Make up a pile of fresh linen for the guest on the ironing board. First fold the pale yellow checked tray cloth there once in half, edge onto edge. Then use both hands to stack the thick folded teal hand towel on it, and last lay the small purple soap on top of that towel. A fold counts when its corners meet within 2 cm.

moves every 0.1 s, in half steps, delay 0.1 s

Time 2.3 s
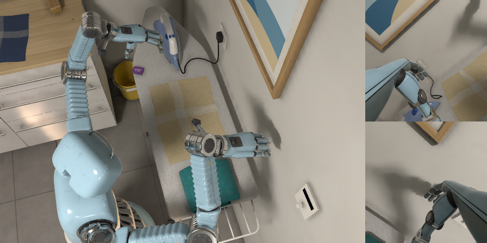C562 R550782372500600500597500526108t516523626i525655627m507655627r489656622l472656603e514785305 L462786477500600500403500474108t516477626i525345627m507345627r489344622l472344603e390805466

hold
Li499500500m500502500
Li497500500m499522502r499512503l500503502
Li494500500m498556492r499548501l502530515
Li493500500m500573472r500579478l507571508
Li494500500m502561455r502576450l509587473
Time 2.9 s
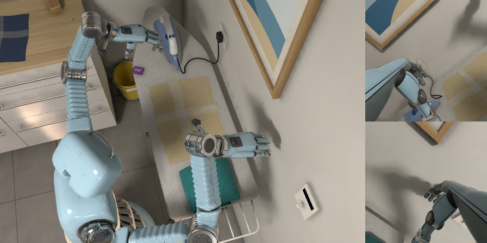C562 R550782372500600500597500526108t516523626i525655627m507655627r489656622l472656603e514785305 L462786477500600500403500474096t516477626i520345627m505385625r488375626l473362614e390805466

Li497500500r502544455l505562447
Lr502514472l501524456
Lt500501500m500503494r501502495l500502478
Lt500501499r500501497l501500494
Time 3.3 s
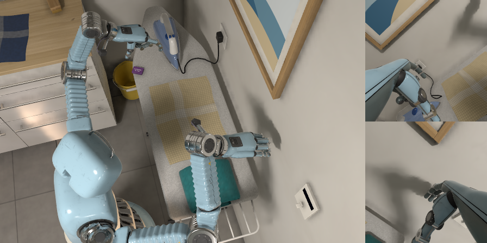C562 R550782372500600500597500526108t516523626i525655627m507655627r489656622l472656603e514785305 L462786477500600500403500474073t516477627i516345627m507431584r490436576l479439568e390805466

Lt500500499r500501497
Ri499500500m500494501r500499500 Lt500499500m500500499l501500498
Ri496500500m499470500r499485504l500493505
Ri493500500m499431482r499436494l503458517 Lr500500498l501500499
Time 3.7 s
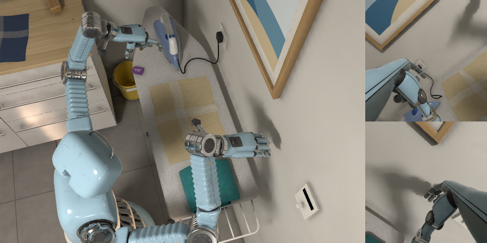C562 R550782372500600500597500526108t516523626i524655627m507652628r489655623l472656603e514785305 L462786477500600500403500474072t516476627i516345627m507431582r490437574l479439563e390805466

Ri493500500m500429464r501414465l508419500
Rm500448456r502432451l508416461
Rm500480476r502469461l505448448
Ri499500500m501495491r501493484l501485462
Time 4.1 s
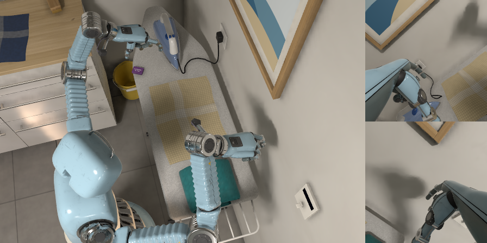C562 R550782372500600500597500526076t516522627i517655627m506573589r489567585l479564590e514785305 L462786477500600500403500474073t516477626i516345627m507431581r491437573l480439563e390805466

Rm501498495r501499496l501499488
Rr501499497
R498500502500498500500t500505501i500492500r500499494l501501495 L502500498500502500500t500493500i500508500
R489506509500492500500t500512500i500488500m500499499r500499495e501500494 L511506495502506498500t500491502i500512500
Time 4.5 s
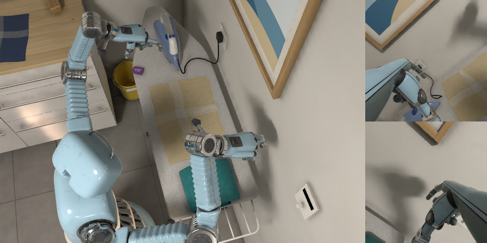C562 R550782372500600500597500526073t516523626i516655627m507570582r491564576l480560567e514785305 L462786477500600500403500475073t516477626i516345627m507431581r491437573l480439563e390805466

R477514519500486500500t500511500i500488500e500494486 L519512491505512497500t500490500i500512500
R468520526500482500500t500508499i500488500e499488480 L528518486509520495500t500490500i500512500
R459522533500476500500t500510500i500488500e499490478 L534522484509524493500t500488500i500512500
R450528540500472500500t500508501i500488500e499492478 L543526484509528493500i500512500
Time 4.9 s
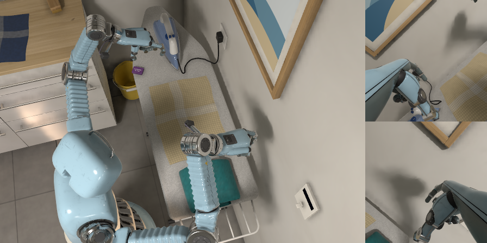C562 R544785377500600500593500537052t516535627i516639627m507569582r491563572l479561563e514784302 L467789475503600505401504486052t516464627i516361627m507431581r491437573l480439563e390807466

R447532545502468500500i500488500e498492482 L549530480511530493500i500512500
R445534545502466502500t500506499i500488500e501504494 L549530478513532492500t500495498i500512500
R443536545500466502500t500507500i500495500 L549532478514534490500t500494500i500505500
R445536547500466502500t500511500i500495500 L549532480511534491500t500489500i500505500
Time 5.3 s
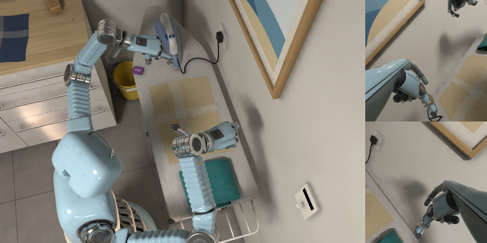C562 R533792387501600499581500558037t516543628i516624627m507569582r491563572l479561562e514783299 L478795471510599512401509510037t516457628i516377627m507431581r491437573l480439563e392811466

R445532547502466502500t500511500i500496500 L549532482511532491500t500488500i500504500
R445534545502466502500t500511499 L549532480511532491500t500488499
R445536545502468500500t499500500i500497500m500499499r500500499 L549534480511532491500t499500500i500503500r500499499
R445538547500468500500t499501500i500497500m500499496r500500496l501500497 L547534480512532489500t499500500i500503500m500501496r500500497l500500497
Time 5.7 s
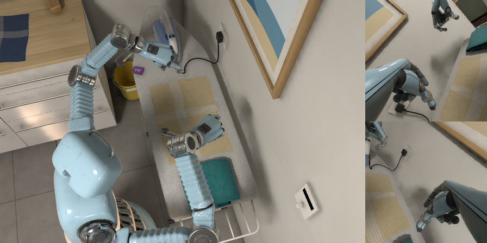C562 R521800398500600500564500577023t517555628i516619627m507570582r491563572l479561562e515789303 L489803467519597517407512535022t517444628i516381627m507430582r491437573l480439563e396815467

R445536547500466500500t499501500i500499500m500499500r500500499l501500500 L547536482512532489500t499499500i500501500m500501500r500500499l501500500
R445538545502466502500t500505500i500498500m500499497r500500498l501500499 L549536482511532491500t499495500i500502500m500501497r500500497l501500498
R445540547502466502500i500502500m500500501r500500502l500500502 L551538481511532491500m500501496r500500497l501500498
R445542547502468500500t500501500i499500500m500499500r500500501 L551540481511532491500t499500500i500499500m501500500r500499500l500500501
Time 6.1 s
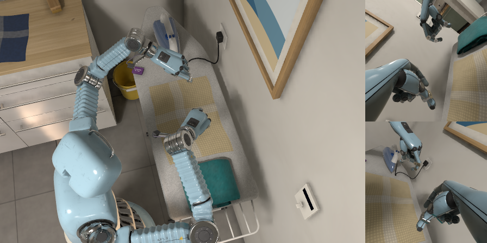C562 R509809408500600500543500590021t517556628i516617627m507569581r491563570l480561561e515796309 L501811463529593520419513557020t517444628i516383627m507431581r491438570l480439561e402818467

R445544547500468500500t499503499i500502500m500500501 L549540480511532491500t500498499i500498500m500500501
R445544545500466500500l501500501 L549540480513532492500l500500502
R445544545502466500500 L549540482513532492500l501500501
R445544545502468500500t499501500 L547542482511532491500i500499500
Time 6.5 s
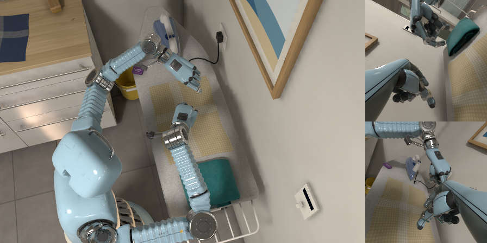C562 R497818419501600499518501598019t517559627i516619627m507570582r491563572l479561563e514803317 L512820459540590520437511577019t517441627i516382627m506430581r491437571l479439562e412822467

R447544545500468502500 L545542484511532491500
R450542544500468502500 L542540486511532491500t499501500
R454542538502468500500 L538538487513532492500
R461542533502468500500 L532536488513532492500
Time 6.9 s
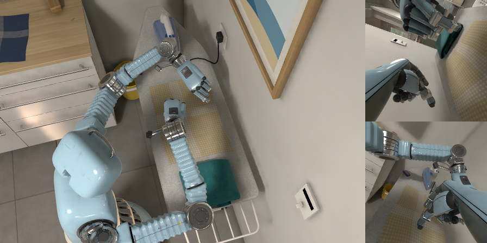C562 R486828429500600499493501600019t517559628i516619627m507570582r491563572l480561563e511809325 L522829456550585516458507591019t517441627i516381627m506430581r491437571l480439562e425826464

R466542530502470500500 L530536488511528493500
R466552528502480500500 L532550488506518497500
R468560524 L532562488504508499500
R482562514 L521564491
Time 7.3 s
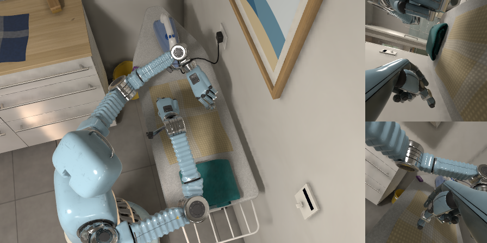C562 R478839436500600500475500597019t517559628i516619627m507570582r491563572l480561563e507816331 L530839453556582512476502597019t517441627i516381627m506430581r491437571l480439562e436828461

R493556505500500500500 L507556495
R498544500 L500544500
R498532498 L498530500
R500514498 L498514500
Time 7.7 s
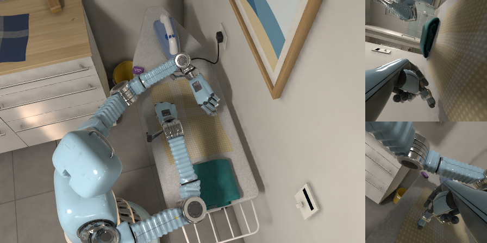C562 R476850438500600500475500597019t517559628i516619627m507570582r491563572l480561563e505823332 L532850452556582512476502597019t517441627i516381627m506430581r491437571l480439562e437833458

L500502498
hold
R500500500
hold
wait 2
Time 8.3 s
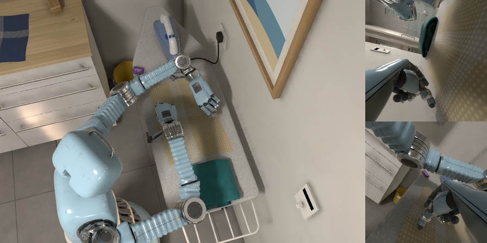C562 R476851438500600500475500597019t517559628i516619627m507570582r491563572l480561563e505824332 L532852452556582513476502597019t517441627i516381627m506430581r491437571l480439562e436834458

L498496500
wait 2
L500500498
hold
R500504498 L500504498
R500512498 L500512500
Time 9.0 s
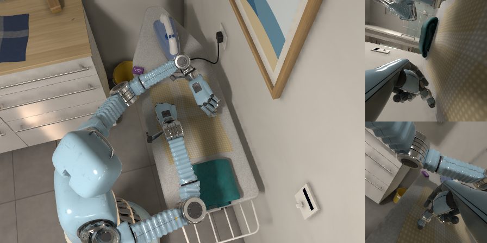C562 R476851438500600500475500597019t517559628i516619627m507570582r491563572l480561563e505824332 L532851452556582513476502597019t517441627i516381627m506430581r491437571l480439562e436834458

R500522498e501506494 L500522500
R500526498 L500526498
R500522498 L498522498
R498516498 L498516500
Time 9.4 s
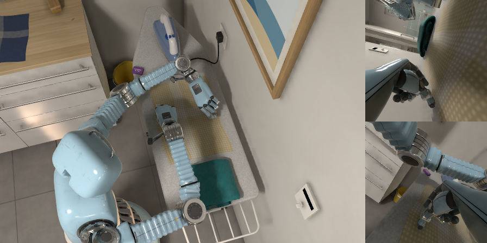C562 R477856438500600500475500597019t517559628i516619627m507570582r491563572l480561563e505826331 L532855452556582513476502597019t517441627i516381627m506430581r491437571l480439562e436836457

R498508500
R500502500
L500500498
hold
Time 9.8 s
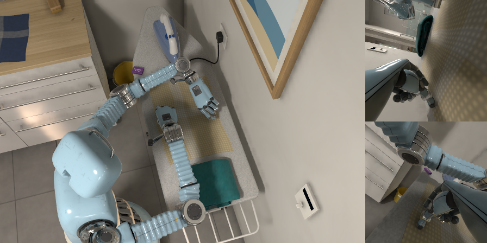C562 R476858438500600500475500597019t517559628i516619627m507570582r491563572l480561563e504827331 L532858452556582513476502597019t517441627i516381627m506430581r491437571l480439562e436837457

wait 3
R500500498 L498502500
R500502498 L498508500
R498504500 L500510498
L500510498
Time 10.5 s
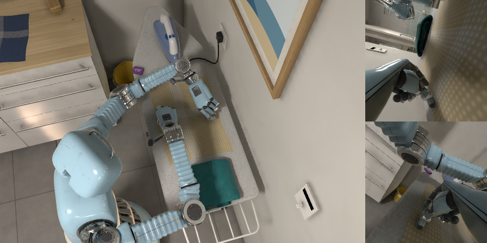C562 R477858437500600500475500597019t517559628i516619627m507570582r491563572l480561563e505827330 L532859452556582513476502597019t517441627i516381627m506430581r491437571l480439562e436838457

R500502500 L500512500
R500504500 L500514500
hold
hold
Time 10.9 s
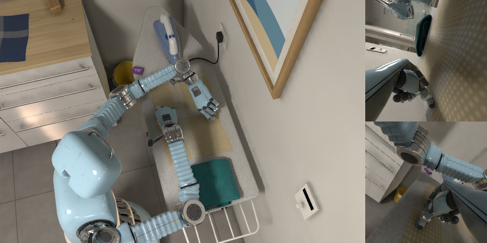C562 R476858438500600500475500597020t517559628i516619627m507570582r491563572l480561563e504828330 L532859452557581513476502597019t516441627i516381627m506430581r491437571l480439562e435838457

Rt500505499i500495500 Lt500495499i500505500
hold
hold
Rt499505499i500495500 Lt501500500i501506501
R502504498t499505499i500495500 Lt500501500
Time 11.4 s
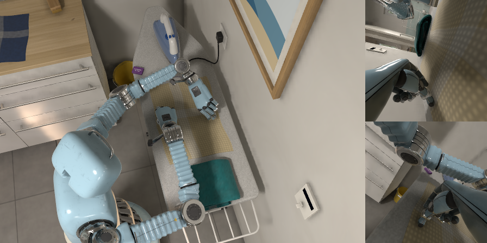C562 R476859438500600500475500597013t517563627i516616627m507570582r491563572l480561563e504828331 L532859452557581513476502597015t516438627i515383627m506430581r491437571l480439562e435838457

Rt499505500 Li501506501
Rt499505501i500495500 L500512500500498502500
R502506500t499505500i500495501 Li501505500
Rt499506499 L500512502500500502500i501505500
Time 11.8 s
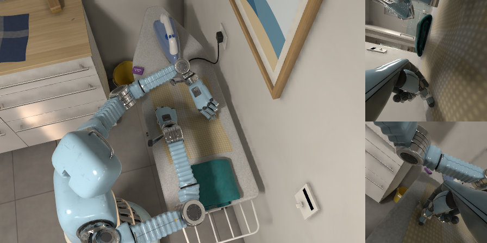C562 R476859437500600500475500597006t517568627i516611627m507570582r491563572l480561563e504828330 L532859452557581513475502597015t516440627i516386627m506430581r491437571l480439562e435838457

R500506500t499503500i500495500 Li500505500
Rt499500501i500495500 Li500505500
Ri500495500 Li500501500
Ri501495500 Lt501493500i502508499m501501498r499500498l500500499
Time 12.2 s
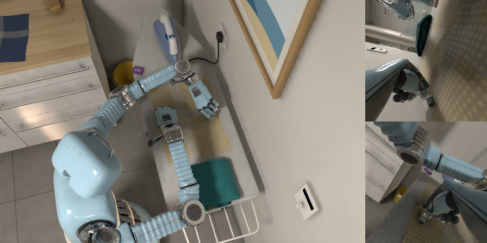C562 R476858437500600500475500597001t517571628i516608627m506569582r491563572l480561563e504828330 L532859452557581513475502597014t516439627i515388627m506430581r491437571l480439562e435838456

Ri501495500 L502512502t501486498i503516497m501501496r499501496l500500497
R500506500 Lt501481497i504522495l501500496
Ri500496500 Lt501482497i503518496m500501496r500500496
R500506500i500495500 L500512498t500482497i502515497m500501496r500500496l501500497
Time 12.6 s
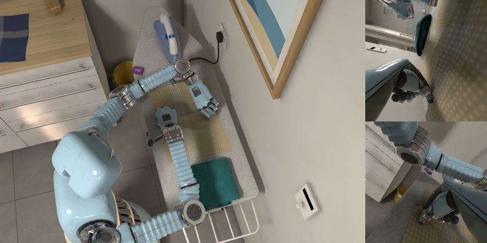C562 R476858437500600500475500597000t517570628i517604627m506568582r491563572l480561563e504828330 L532859452556582513475502597000t517429626i519404623m507430579r490438568l479439559e435838457

R500506500 Lt501485495i501510499m500501496r500500496l501500497
Ri500495500 Lt501486494i501509499r500500496l500500497
Ri500495500 L500514498t501487493i501510499m501501496r500500496l500500497
Lt501483494i502513498r500500496l500500497
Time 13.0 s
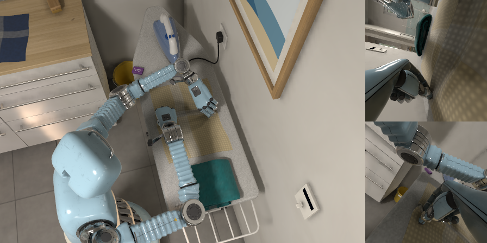C562 R476858437500600500475500597000t516569628i517601628m507568582r491563572l480561563e504827331 L532859452557581513475501597000t517423626i519409623m506433579r491438564l479439555e435838457

Ri501495500 L503514496m501501496l500499497
Ri501495500 L502514498i502513497r499499497l500499497
Ri501495500 L502514498m501501496
R502508500i500495500 Lt501483493m501501496r499498498
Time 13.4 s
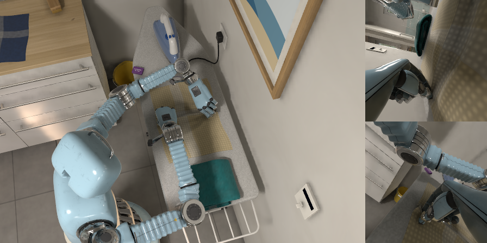C562 R476858437500600500475500597000t516569628i518597628m507569582r491563572l480561563e504827331 L532859452557581513475501597000t517423627i521410625m506430577r491438560l478438552e435838457

Ri500495500 L500514500t501481492i500516495m501501496
Ri500495500 L498514500m501501496r500498499
Rt499502500i500499500 Lm501501496
Rt500513496i501492497m500500498r500500498l501500498 Lm501501496
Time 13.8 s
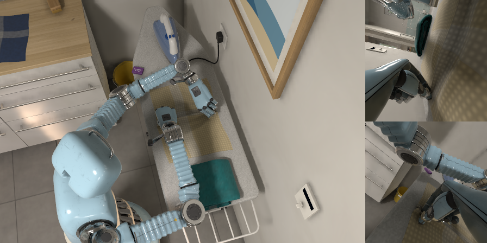C562 R476858437500600500475500597000t517569628i518594628m507569582r491563572l480561563e504827331 L532859452556582513475502597000t515423627i519410625m506429576r490436558l478437551e435838457

Rt501520494i503485494m500499496r500499496l501500496
Rt501523492i504480492 Lm501501496
Rm500499496r499500496l501500496
Rm501499496r499500496l501500497 Lm501501496
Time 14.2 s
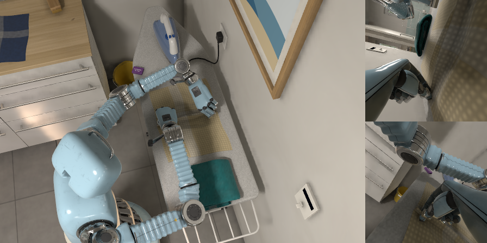C562 R476859437500600500475500597000t517576627i519591627m507571580r491562568l480561559e504828330 L532859452556582513475502597000t515423627i519410625m506428575r491436558l478437551e435838457

Rt501518493l500500497
Rm500499496r500500496l500500497 Lm501501496
Rr500500496l500500497
Rm500499496r500500496l500500497
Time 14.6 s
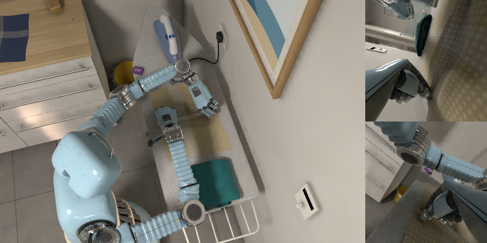C562 R476858437500600500475500597000t517576627i518591626m507572579r491562564l479561555e504828330 L532859452556582513475502597000t515423627i519410625m506428575r491436558l478437551e435838457

Rm500499496r500500496l500501497 Lm501501496
Rr499501497l500501497
Rm500499496
Rr499502499
Rm500499496r500502499
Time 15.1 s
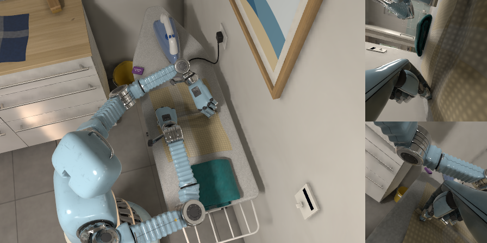C562 R476858437500600500475500597000t517576627i518591626m507572577r490563559l478562551e504828330 L532859452556582513475502597000t515423627i519410625m507428574r491436558l478437551e435838457

hold
Rm500499496r500502499
Rm500499496
hold
Rm500499496
Rm500499496
hold
Rm500499496
hold
hold
Rm500499497
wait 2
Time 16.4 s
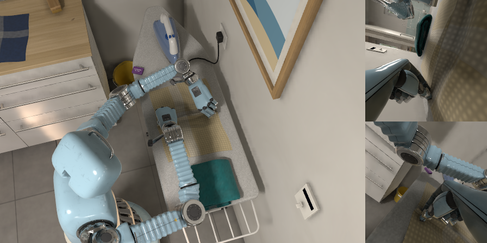C562 R476858437500600500475500597000t516576627i518591626m507573570r491565558l478562551e504828330 L532859452556582513475502597000t515423627i519410625m507428574r491436558l478437551e435838457

Rm500498498
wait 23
L500504502t502485494i502513496
L500498502t502494498i500499500m501502500r500502503l502502503
L500494500502500502500t501504500i497481502m501503504r500501509l502502508
L500494500504500501500t501513501i493474502m500501503r500501508l501501510
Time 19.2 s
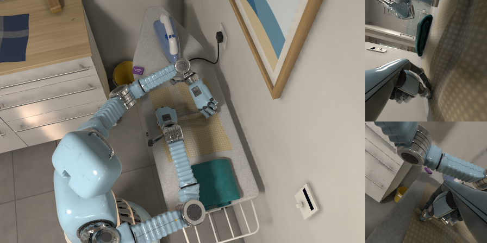C562 R476858437500600500475500597000t516576627i518591626m507572570r491565558l478562551e504828330 L532858452556582513475502597000t516422626i523410625m507428574r491436558l478438552e436838457

R500508500 L502494498506500501500t500514500i495474501m500503506l501500507
L501496496506500503500t499511501i498488500r500500503l501500505
L501498496506500503500i499497500r500500503l501500502
L501500496506500501500t499504500m500500501
